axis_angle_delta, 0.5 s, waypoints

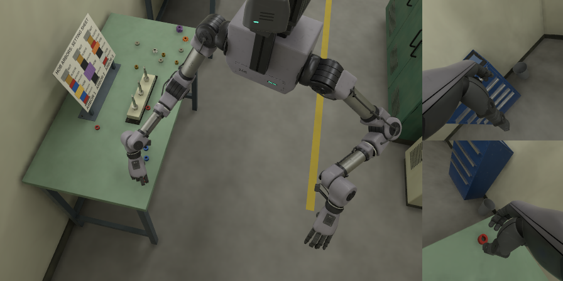R 453 -358 49, 0 0 -100, 71 71 0, 39, tips 15 20 124, 23 74 125, 5 74 125, -11 40 66, -27 37 59. L 408 432 305, 0 0 -100, -100 0 0, 96, tips 15 12 123, 26 -105 124, 5 -106 125, -16 -106 122, -40 -102 103. Base. Camera 963 224 1677, -45 -21 -87, -47 88 3

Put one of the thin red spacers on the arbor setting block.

right position: 0.0 0.2 -3.2; rotation: -0.55 -0.24 -0.80 0.1; gripper: 3.9; thumb: 0.0 0.0 0.0; index: 0.0 0.1 0.0; middle: 0.0 0.1 0.0; ring: 0.0 0.0 0.0; little: 0.0 0.1 -0.1
left position: 0.0 0.0 0.0
base: 0.0 -0.1 0.0
